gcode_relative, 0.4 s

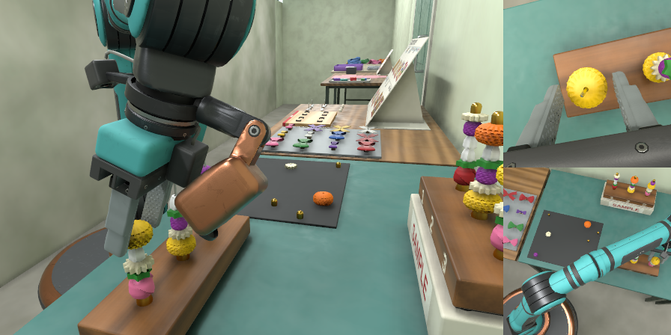R 410 -681 130, -37 6 -93, 16 99 0, 50. Camera 583 -982 301, -15 93 -32, 99 15 -4

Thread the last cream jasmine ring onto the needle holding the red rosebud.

G91 G1 X46.6 Y52.1 Z1.7
